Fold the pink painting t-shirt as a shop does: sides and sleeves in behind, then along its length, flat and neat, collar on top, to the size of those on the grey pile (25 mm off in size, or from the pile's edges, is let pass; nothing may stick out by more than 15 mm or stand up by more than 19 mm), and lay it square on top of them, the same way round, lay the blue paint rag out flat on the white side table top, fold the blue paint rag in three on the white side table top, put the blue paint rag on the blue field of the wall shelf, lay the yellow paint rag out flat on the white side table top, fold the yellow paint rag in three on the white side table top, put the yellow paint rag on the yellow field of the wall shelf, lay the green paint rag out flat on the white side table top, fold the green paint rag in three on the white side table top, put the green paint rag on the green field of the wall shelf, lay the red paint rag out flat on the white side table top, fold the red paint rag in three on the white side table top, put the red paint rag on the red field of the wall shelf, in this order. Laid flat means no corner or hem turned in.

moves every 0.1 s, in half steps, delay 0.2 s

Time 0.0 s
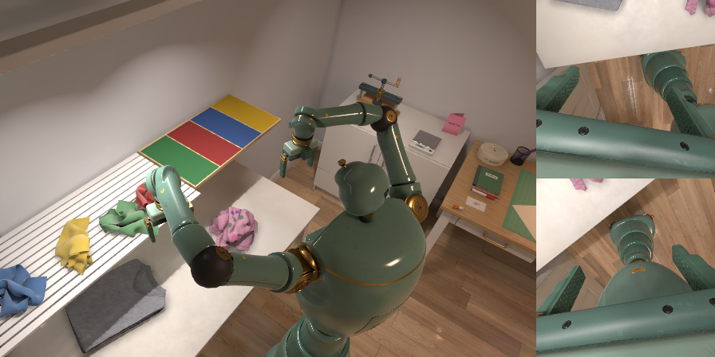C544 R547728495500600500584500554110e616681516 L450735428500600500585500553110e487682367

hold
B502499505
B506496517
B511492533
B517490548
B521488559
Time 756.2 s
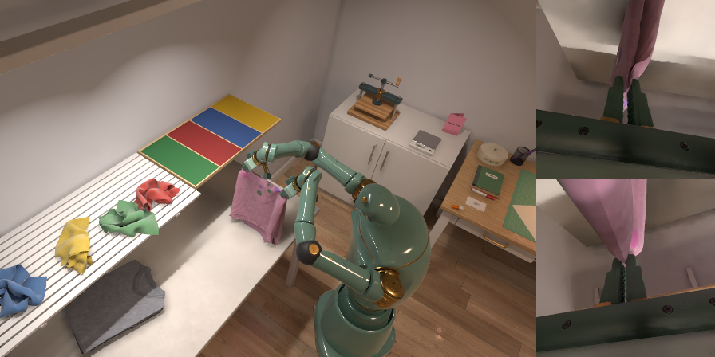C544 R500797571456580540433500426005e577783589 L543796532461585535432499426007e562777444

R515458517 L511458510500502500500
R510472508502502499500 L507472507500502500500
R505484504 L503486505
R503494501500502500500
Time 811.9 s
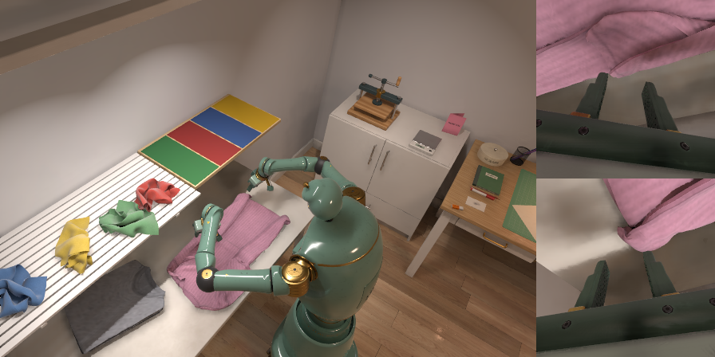C544 R510857595470593520432494427044e596817603 L455857517474594521410484459047e474811433

R496522500483526499500 L494524509490520492500
R496524500484526501500 L493524507489520490500
R497526502484526501500 L494522509489520490500
R497526502483526499500 L495524508489520490500
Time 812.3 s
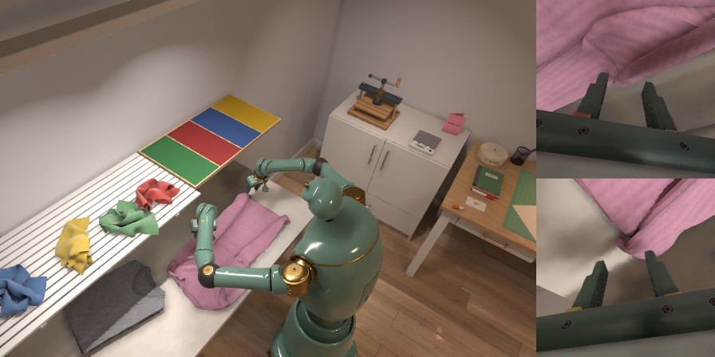C544 R509863595474596513419486443048e595819601 L454863520484597517404488475043e475813439

R497528502484524501503 L497528507490520492503
R498534501491514501500 L497532507495512496500
R500536500497504499495 L498532504499504498496
R500530500500500500500 L498528501500500500500
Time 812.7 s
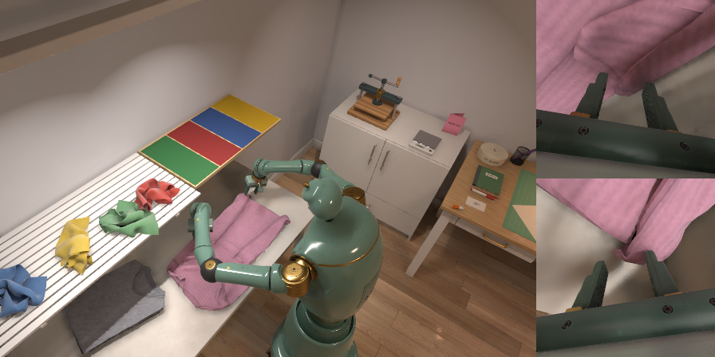C544 R508871596476597505409479464051e594823600 L452870522494599510400495493046e477817447

R502522499 L500520500
R502510499 L502510499
hold
hold
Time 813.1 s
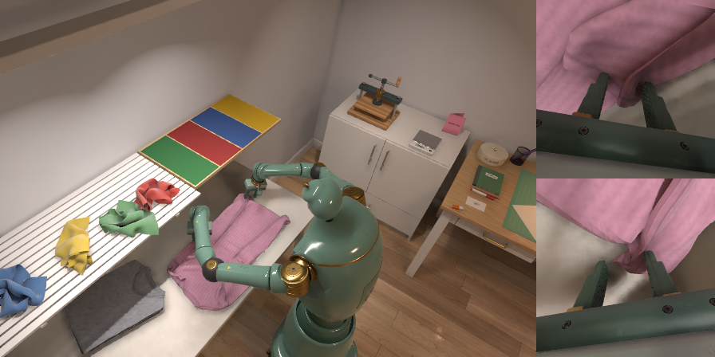C544 R508877596476597505409480464046e594825599 L452875522494599510400495493042e478819448

hold
R502500499500500500491 L500500500500500500490
hold
hold
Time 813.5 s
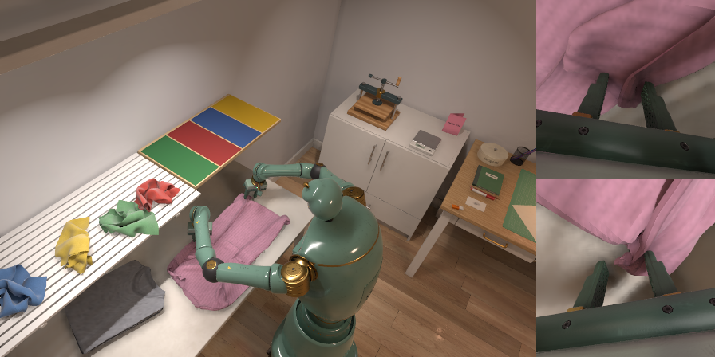C544 R508877596476597505409479464046e594826599 L452875522494599510400495493039e478819448

hold
R503500501500500500491 L500500500500500500490
L500500500500500500490
L502500499500500500503
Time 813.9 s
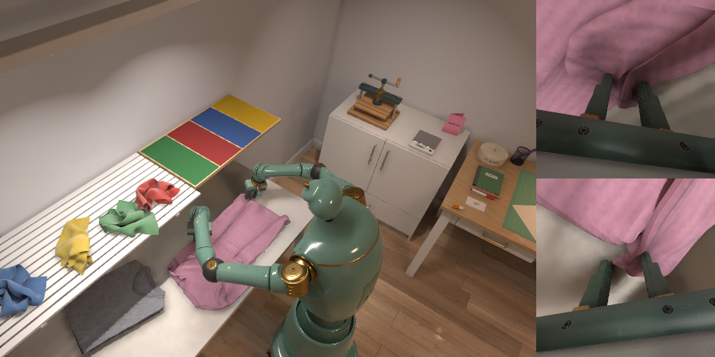C544 R508877596476597505409479464028e594826599 L452876522494599510400495493022e478819448

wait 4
R500500500
hold
R502500499
hold
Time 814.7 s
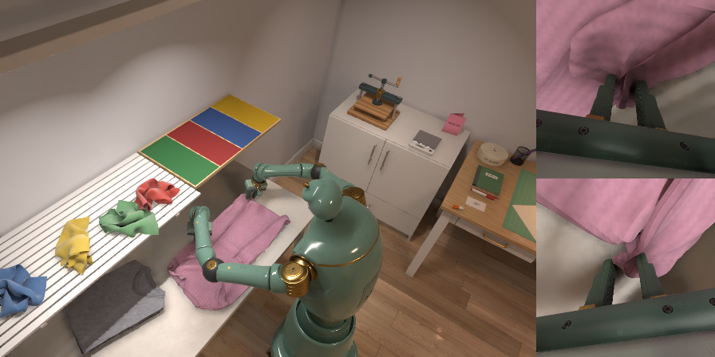C544 R508877596476597505409479464028e594826599 L452876522494599510400495493025e478819448

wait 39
R500500500500500500490 L500498500500500500490
hold
R502500499 L500500500
hold
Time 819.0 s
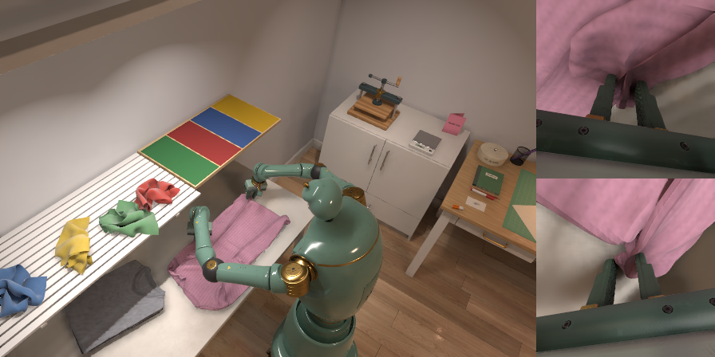C544 R509877596476597505409479464018e594826599 L452876522494599510400495493025e478819448

R502500499500500500491 L500500500501500502492
L500500500501500502492
L499500498500500500503
hold
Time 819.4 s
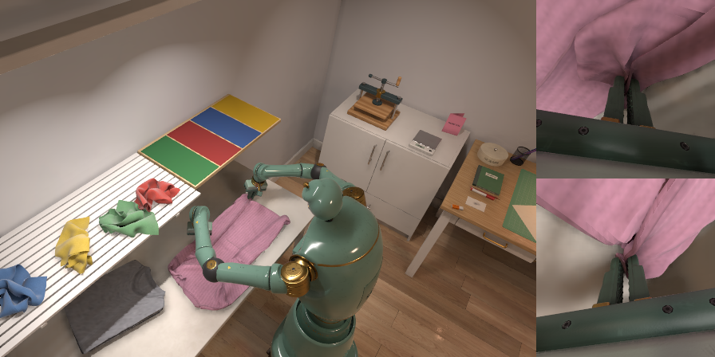C544 R509877596476597505409479464008e594826599 L451876522494599510400495493006e478819448

R500500500500500500495 L500500500500500500495
hold
R503502501
hold
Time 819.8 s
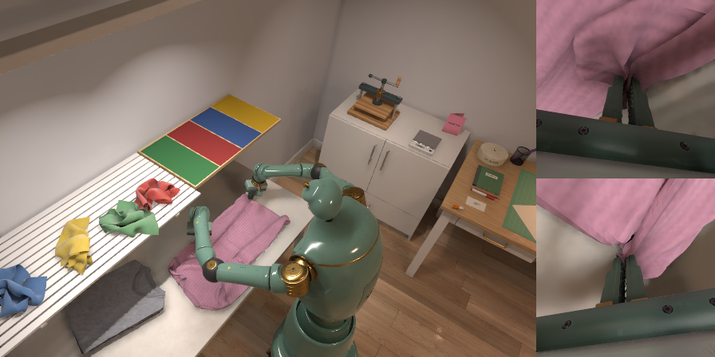C544 R509877596476597505409479464004e594826599 L451876522494599510400495493004e478819448

hold
hold
R504498500 L503494498
R508490497 L506486494
R511484495 L506478491
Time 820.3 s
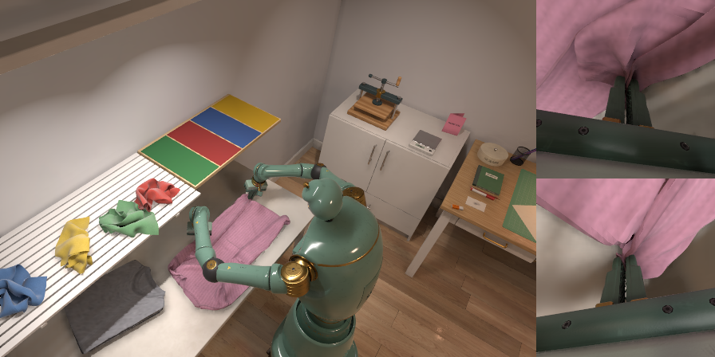C544 R509877596476597504409479464004e595826599 L451875522494599510400495493004e478819447

R511482495 L506476491
R510482496 L506476491
R508482497 L505478492
R506486499 L503484493
